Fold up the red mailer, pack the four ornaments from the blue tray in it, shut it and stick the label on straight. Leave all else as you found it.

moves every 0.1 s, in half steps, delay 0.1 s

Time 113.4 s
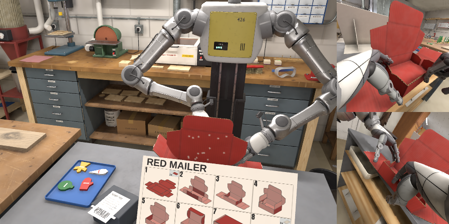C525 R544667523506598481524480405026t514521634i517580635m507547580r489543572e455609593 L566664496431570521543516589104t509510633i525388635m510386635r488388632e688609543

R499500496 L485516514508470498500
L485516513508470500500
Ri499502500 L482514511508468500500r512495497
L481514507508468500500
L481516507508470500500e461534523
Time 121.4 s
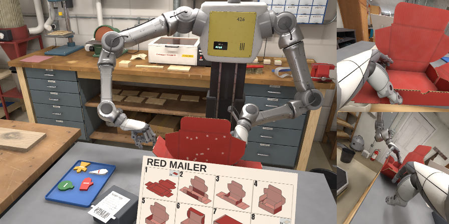C525 R476661513531595492590468471030t513519634i516583635m507547580r489543572e434565585 L556664497432570480489518598104t509509632i525388635m507388636r488385631e670630563

R505418472500528500500t500503500i500497500m500501500 L502516501509508504500m484487496
R524416466499528498500t500499500i499500500m500500501r500500501 L504514501511508503500r507534502
R532414466497530497500t500501500i500499500 L502514501511508503500
R534414466497530497500 L501516502m483487495
R538418465497528497500i500499500
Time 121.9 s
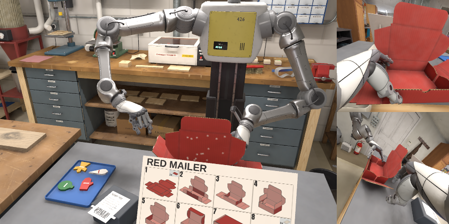C525 R475641506527595486581469450026t514522634i516580635m507547580r489543571e429551594 L557663497431570483494517598104t509508632i525388635m507388636r488386631e673628562

R554440462497526497500
R571466457499526498500 Lm483486495
R584480452500524500500
R587484447498522501500
R581494455498518501500
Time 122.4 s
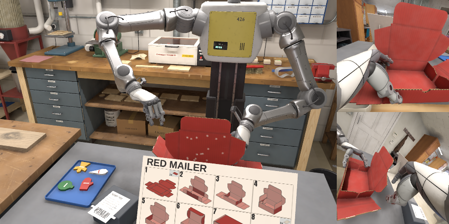C525 R491625493524594477563467430025t514522634i516580635m507547580r489543572e429547592 L557663497431570484495517598104t509508632i525388635m507388635r488386631e673628562

R570510468498514501500 Lr508533502
R552528479498508501500 Lm482486495
R533544491
R516548498
R506542498500498500500
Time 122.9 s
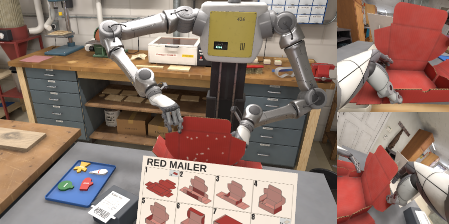C525 R506627485521594475555467423025t514522634i516580635m507547580r489543572e433556582 L557664497431570484495517598104t509508632i525388635m507388635r488386631e673628562

R499526496500486500500
R496510495500472500500 Lm482486495
R494502493500468500500
R493500491500466500500 Lm481486495
R492500492500466500500
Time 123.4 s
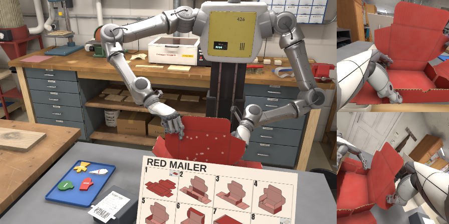C525 R507635484525594478567467434025t514523634i516580635m507547580r489543572e436558578 L557664497431570484495517598104t509508632i525388635m507388635r488386631e673628562

R493500491500466500500t500499500
R493500491500466500500 Lm481486495
R495500491500464500500
R497498490501464502500
R499498490501466502500t500498500 Lr509533503
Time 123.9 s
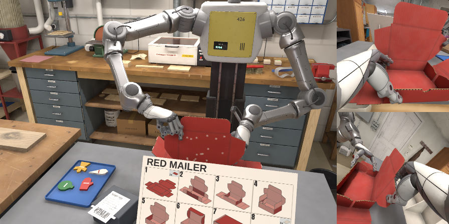C525 R506635483532594487584466459024t514523634i516580635m507547580r489543572e441554567 L557664497431570484495517598104t509508632i525388635m507387635r488386631e673628562

R499500490500466500500i500499500 Lm480486495
R497500490500464500500
R497500490501464502500
R499500490501468502500 Lr508533502
R500500492498480501500t500497501 Lm479488494
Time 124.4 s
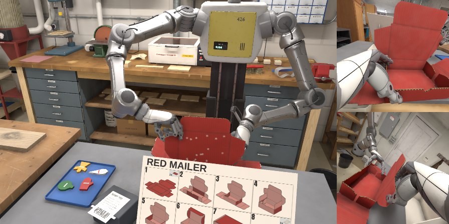C525 R505635481534594498593466487024t514523634i516580635m507547580r489543572e451555555 L557664497431570484495517598104t509508632i525388635m508386636r489385631e673628562

R499500498498494501500 L501514502
R500498506501512502500i501498500 Lr508534502
R501498510500528500500 Lm479488495
R501496512500534500500e460484542
R501494512498534501500e462486542
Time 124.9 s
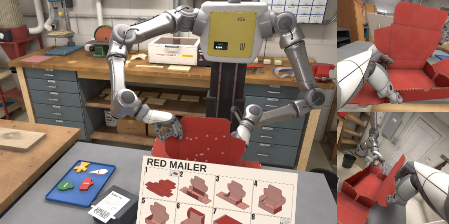C525 R505635481533594499594467488025t514521635i516579635m507547580r489543572e450555556 L557664497431570484495517598104t509508632i525388635m508387635r489385631e673628562

R505492511498536501500e463492546
R505492511499534498500e467496547
R500482508499530498500t500500499e473490539
R497470505498524501500t500501499i499500500
R489454505498512501500i499501500 Lm479489495
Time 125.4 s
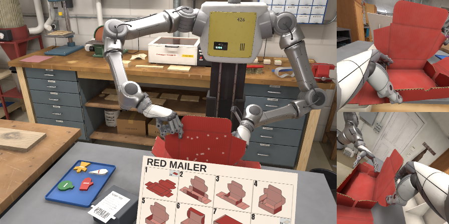C525 R505633483531594487584467457026t514521634i517578635m507547580r489543572e440551568 L557664497431570484495517598104t509508632i525388635m508387635r489385631e673628561

R478448510499502498500
R452472528500492500500i500501500
R428504547500486500500t500499500i500502500 Lr507534501
R417522559500484500500i500501500 Lm479489496
R418526562502484499500t500499500i500501500
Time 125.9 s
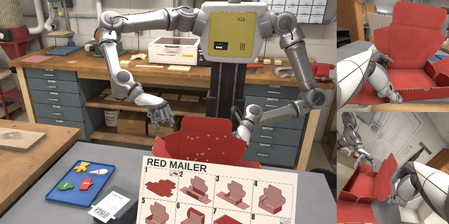C525 R497625487530594486583467456026t514522634i516580635m507547581r489543572e435545576 L557664497431570484495517598104t509508632i525388635m508387635r489386631e673628562

R423530559502486499500
R430538555502486499500t500499500i500501500
R447556548502488499500i500501500
R462576544502490499500t500498500i500502500
R472588541501492502500i500501500 Lm479490496
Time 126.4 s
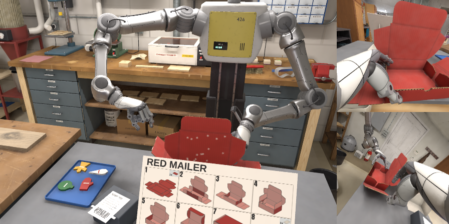C525 R476633503532594490588466467028t514520634i516581636m507547581r489543572e431549585 L557664497431570484495517598104t509508632i525388635m508387635r489386631e673628561

R476588540501492502500i500501500e509548493
R486582533
R504574522501496502500
R531556508
R549536499
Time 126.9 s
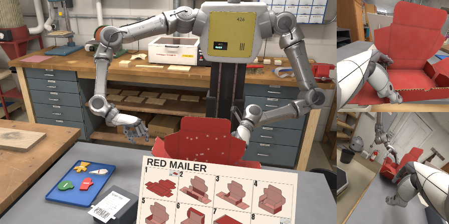C525 R470658514533594492590466473030t513519634i516583636m507547581r489543572e434563584 L557664497431570484495517598104t509508632i525388635m508387635r489386631e673628561

R536516496 Lr508533502
hold
R502498501
hold
hold
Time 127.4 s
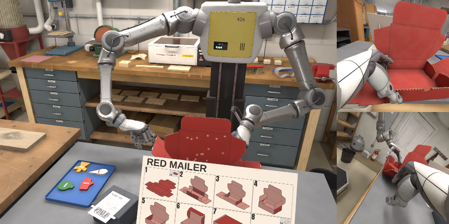C525 R477663513532594493591467474030t513519634i516583636m507547581r489543572e435566583 L557664497431570484495517598104t509508632i525388635m508387635r489386631e673628561

R502498499
hold
Lm479490496
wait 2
R515486481498494492500t500499500i500501500
R532474464496488487500t500498500i500502500 Lm480491496
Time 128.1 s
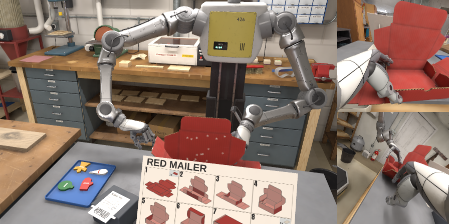C525 R477663513532594493591467474030t513519634i516583636m507547581r489543572e435566583 L557664497431570484495517598104t509508632i525388635m508387635r489386631e673628561

R540468464498490486500t500497500i500503500
R545466475498494486500i500503500
R548466480498498484500
R550472484498500486500
R554480487498500492500
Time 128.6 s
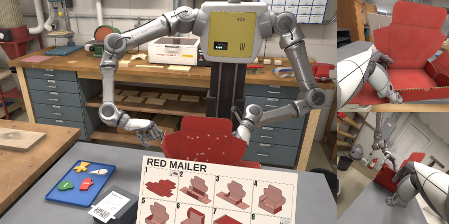C525 R488655506545589493587454481034t513516634i516586636m507547581r489543572e439568577 L557664497431570484495517598104t509508632i525388635m508387635r489386631e673628562

R561490489499500496500e508500485
R558498492498500494500e510508485
R552504494497500490500t500501501i499500500
R546514495496502487500t500505500i500495500m500500499r500500499 Lr507533502
R545522496497502482500t501510499i501492499m500500496r500500497
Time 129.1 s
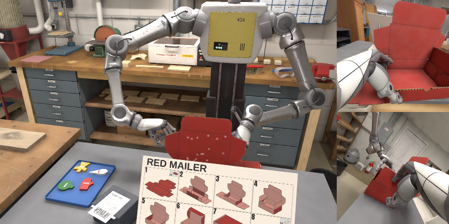C525 R503652503552585492583448482034t513516634i516584635m507547581r489543572e441570574 L557664497431570484495517598104t509508632i525388635m508387635r489386631e673628561

R546526495498500484500t500501500i499507501m500501500r500500499
R544524494498500492500i498516502m500500501r500500501
R537518492501500510500i497524504m500500502
R531512493506500528500t500501500i497523503 Lm480495497
R522506496508500535500t500499500i498519501 Lm484508500r504515499
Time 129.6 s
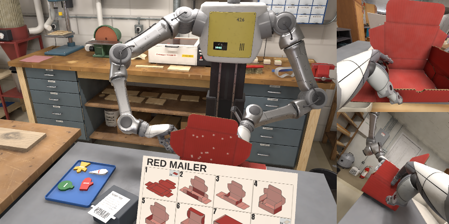C525 R511657502560579490578439482023t513519634i518570633m507547580r489543571e445578572 L557664497431571484495517598104t509509632i525388635m508380634r488392632e673628561

R516502498506500536500t500500499i498512500 Lr502504500
R515502500506500536500t500499500 Lt500500501m510508503r499483501
R513500501505500532500i501494500 Lt499503501m515507504r497475500
R509498502502500520500i502490500 Lt499503500m513506503r496478499
Ri501491500 Lt500502500r498489499
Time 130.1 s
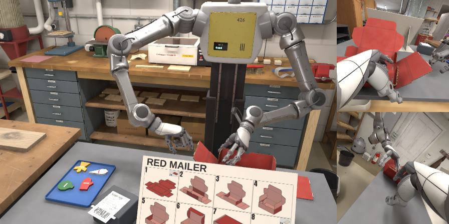C525 R515660500532595496592468480036t513519634i514594636m507547580r489543571e445566565 L557666497430570487495513599104t509507633i525388635m495383633r494410634e673628561

Lt500501500m504501500r497489498
Ri500498500
hold
hold
Lr500499500
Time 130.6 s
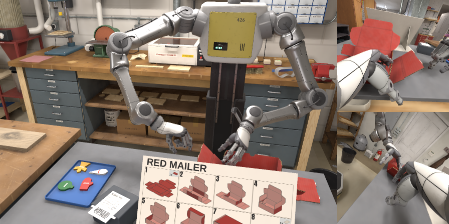C525 R515660500527596496594473480031t513519634i516583636m507547580r489543571e445564564 L557666497430570488495513599104t509510633i525388635m507387635r489388632e673628561

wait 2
R491488505 L504472499e507486481
R479480508 L508446498t500499500i500501500m500501500r500501500e516476467
R475476509 L508444500499506496500
R478478510t500501500i500499500 L506456500496514495500t500498500i500503500m500502500r500502500
R476480511501502496500 L501472498495522491500m500503500r500503500
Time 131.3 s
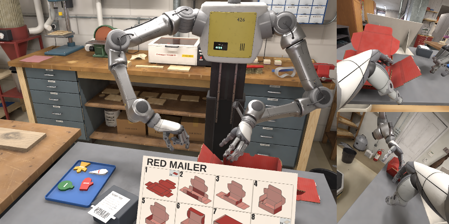C525 R512658501527596496594473479030t513519634i516583636m507547580r489543571e443561566 L558658497430570488496513599104t509509633i525389635m507388635r489387632e676624555

R477486513500502492500i500498500 L498484494494530487500t500497500i500503500r500501500
R477490515497502488500t500503500i500496500 L500490494494534485500t500497501i500502501r500503500
R479492514496504487500t500501500i500498500 L501490496494534485500t500491501i500505501m500503500r500505500e516436429
R478492517496504487500t500501500 L499488496494532485500t500498500i500503500m500502500r500501500e509432429
R480490516497504488500t500501500 L498488494494532485500t500497500i500503500m500505501r500502500e503430431
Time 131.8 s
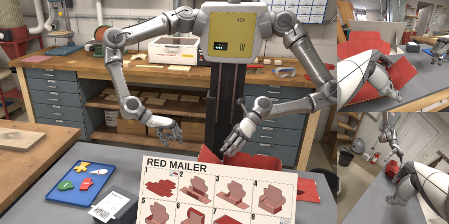C525 R505653504534594493591465478027t514521634i516580636m507547580r489543571e439562573 L558653496438578502525518595095t510504634i525394636m507392635r489392631e682611540

R481490514497504488500 L499488496494534485500t500499500m500502500r500504500e500428434
R481490514496504487500t500501500i500499500 L501488496494534485500t500488501i500505501m500504500r500507500e496426435
R479490512496504487500t500501500 L501488498494532485500t500499500i500502500m500502500r500501500e493422438
R477490513497504488500t500502500i500498500 L501488498494532485500t500499499i500502499m500505500r500502500e485420440
R479492514497502488500t500504499i500495499 L499490496494532485500t500500499i500502499m500505500r500504500e478420442
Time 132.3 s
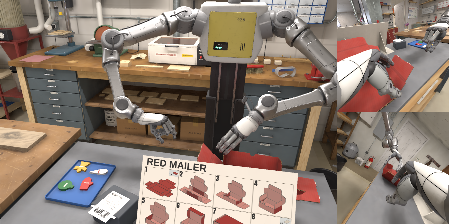C525 R500650507545589489585454476026t514522634i516580636m507547580r489543571e435564581 L557651495452587513555518582081t511495635i525399636m506397635r489398632e681592523

R482492516496502487500t500501500i500498500 L499490496494534485500i500504500m500505500e469418442
R479490514496504487500t500502500i500497500 L499490498494534485500t500497500i500502500m500501500r500505500e464414444
R477490515497504488500t500506499i500494499m500500498r500500498 L499490498494532485500t500490500i500506500m500503500r500505500
R479492514497504488500t500501500i500499500m500500501r501500500 L499490498494532485500t500499500i500501500m500501500r500501500
R481492514496504487500i500501500m500500501r500500501 L498488499494534485500t500498500i500503500m500505500r500502500
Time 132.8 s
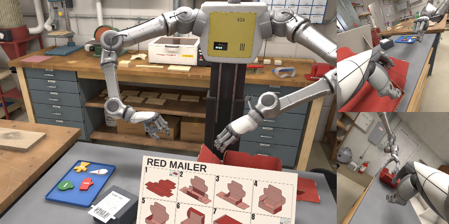C525 R493648510554583485579444475019t515526634i517575635m507547579r489543571e433566587 L557649495470593520579513560073t512492634i525404635m506402635r489404631e674571509

R481492514496504487500t500498501r500500501 L497488497494534485500t500499500i500504500m500505500r500504500
R479492514497504488500t500500501i500499500 L497490497494532485500t501496500i500505500m500505500
R479492514497504488500t500504499i500496499 L498490501494532485500t501496500i500505500m500505500r500505500
R482492516499502488500t500501500i499500500 L500492500494530485500t500492500i500505500m500503500
R490492509498502492500i500500501 L502494499497518490500t500499500i500501500m500501500r500501500
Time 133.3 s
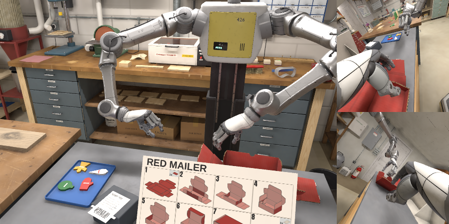C525 R488645514563575480570434474018t515527634i517575635m507547580r489543571e432569593 L557647494489597520595504532062t512488634i525410635m506410635r489409631e658548499

R499496504 L502496499m500501500r500501500
Li500499500
Lt500501500
hold
hold
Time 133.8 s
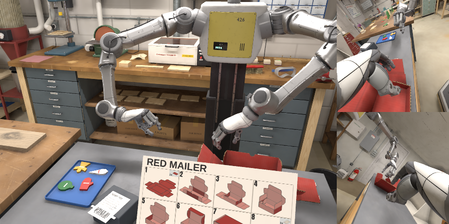C525 R486645515566572479568431474018t515526634i517575636m507547580r489543571e432570594 L557647494494598520597501524059t512487634i525412635m506412635r489411631e652542498

L501498504
hold
L503498503
L503498503
hold
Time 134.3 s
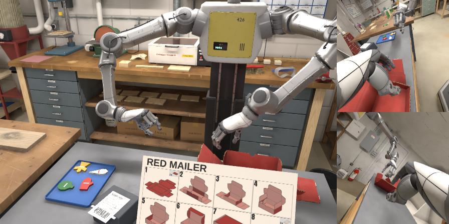C525 R486645515565573479568431474018t515526634i517575636m507547580r489543571e432570594 L557646494495598520597501524059t512487634i525412635m506412635r489411631e652542498

hold
B501503499
B505514497
B510527495
B515539492
B519548490
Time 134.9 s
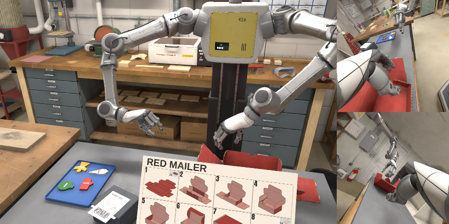C525 R489645513566572478567431474018t515526634i517575636m507547580r489543571e437570591 L560646492495598519597500523059t512487634i525412635m506412635r489411631e657542494

L508500498500500500500 B520553489
B519552490
B518547491
B515538492
B509525495
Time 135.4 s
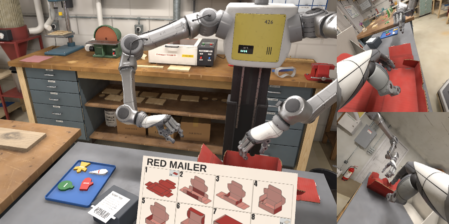C525 R511644499564573476567431471018t515526634i517575636m507547580r489543571e459570581 L580647475496598520598500519059t512487634i525412635m506412635r489411631e675541475

B504511498
hold
hold
hold
hold
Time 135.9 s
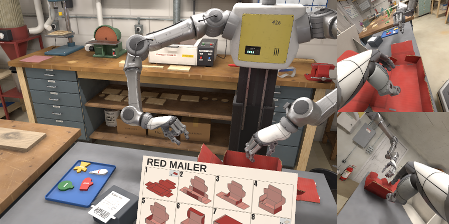C525 R514645496564573475566431470018t515526634i517575636m507547580r489543571e465570578 L584646472496598520598500518059t512487634i525412635m506412635r489411631e679541470

hold
hold
hold
hold
hold
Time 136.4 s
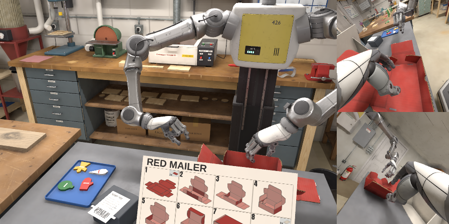C525 R515645496564573475566431470018t515526634i517575636m507547580r489543571e465570578 L584647471496598520598500518059t512487634i525412635m506412635r489411631e679541470

R524504489500498500500 L511510501494512502500
R547512476499494498500t500501500 L520522498488526501500
R556516470499492498500 L522526498486530502500
R553518473499494498500 L520524498486528502500
R544516479499496498500 L519522503486528502500
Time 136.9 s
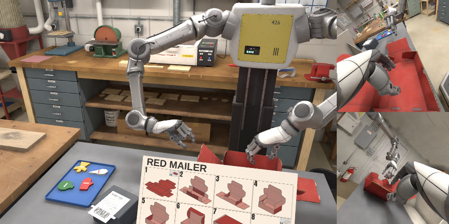C525 R521647493566572477566430473018t515527634i517575636m507547580r489543571e468574573 L586649471498599514600502506059t512487634i525412635m506412635r489411631e679543470

R538516487 L519522503486530502500
R531518493 L519526503486528502500
R526520495 L519536503488524503500
R524522495 L515560500494514502500
R524520495 L508578498
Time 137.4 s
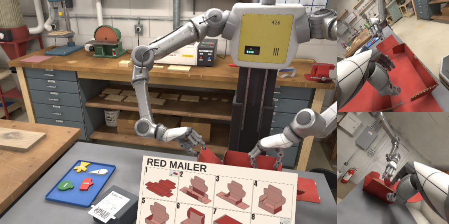C525 R532653488567571479566429474017t515527634i517575636m507547580r489543571e472580567 L591658471497600501597503477059t512487634i525412635m506412635r489411631e680548470

R516510498 L504568499
Rt500502500i499496500 L502546501
R501498502t501505500i500493500 L501532504
Rt501505500i500493499 L503526503
Rt501505500i501492499 L504520501
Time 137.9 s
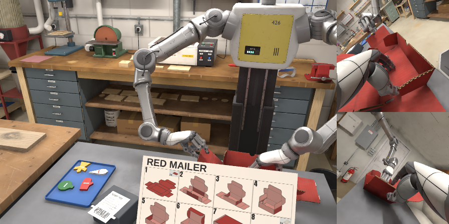C525 R535656487567571479566430474015t515529634i516573636m507547580r489543571e473583566 L592674470497600501597503475059t512487634i525412635m506412635r489411631e678562472

Rt501505500i501494500
Rt501504500 Lt500498500
R503498497500498500500t501504500i500495500
Rt501504500i500494500 Lt500498501m500499500
Rt501505500i501494500 Lt500497501
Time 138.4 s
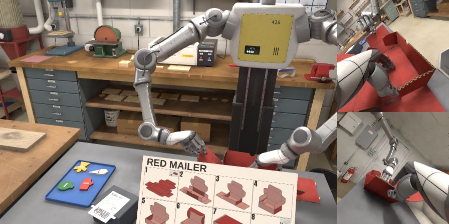C525 R534656487567571479566430475002t516537634i518562636m507547580r489543571e474583565 L592674471498600500597502475060t512488633i525412635m506412635r489411631e677562472

Rt501505500i501495499
Rt501505500 Lm500500501
Rt501506498i501493498
R503498497t502517493i503481492m500500497r500500497
Rt503526487i506470485 Lt500497501
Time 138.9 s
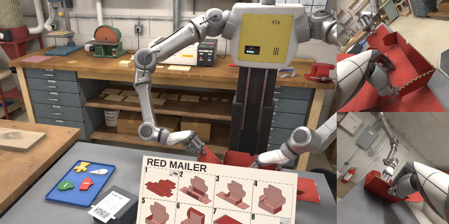C525 R534656487567571479566430475000t517542635i518558636m507547580r489543571e474583565 L592674471499600500597501475060t512488634i525412635m506412635r489411631e677562471

Rt503529486i505469484m500500496r500500497
Rt504529486m500500497r500500497 Lt501496501
Rt503529486m500500497r500500497
R505496496502500508500t504530486m500500497r500500497
R516488491508500521500t503529486m500500497r500501497
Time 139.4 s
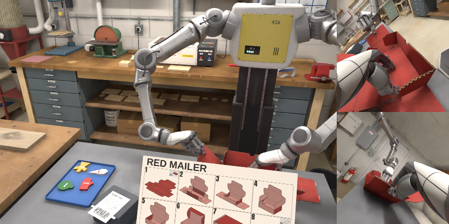C525 R535656487567571479566429475000t517542634i518555635m507547575r489543566e474583565 L592674471499600499597501475059t512487634i525412635m507412635r489411631e677562471

R526482489511500532500t503529486m500500497r500501497 Lt501496500
R530480488512500534500t504529486m500500497r500501497
R530482488512500534500t503529486m500500497e493434467
R529486486510500535500t503529486m500501497r500501498
R529488486510500535500t503529486
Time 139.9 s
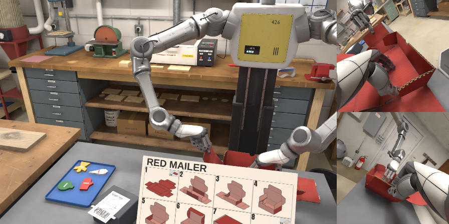C525 R540652485544589487583454469000t517542634i518555635m507547569r489545561e471569561 L592674471499600499597501475060t512487634i525412635m506412635r489411631e677562471

R527492486512500534500t504529486m500501499r499502499 Lt501496499
R526494489512500534500t504529486
R526494489512500534500t503529487
R526494491512500536500t504529487 Lt501495500
R526494491512500536500t504529487 Lm501499501
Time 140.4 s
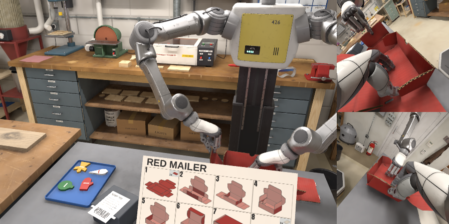C525 R545650483514599497593486466000t517542634i518554635m507548568r488547560e474551547 L592674470498600500597502475060t512488633i525412635m506412635r489411631e677562472

R528494490512500534500t504530486 Lt501495501
R530494489512500534500t504530486i506472485
R528496490512498536500t504530486 Lt501495501
R525500491512498536500t504530486 Lt501495501
R523504492510500537500t504530486i506472485 Li500501500
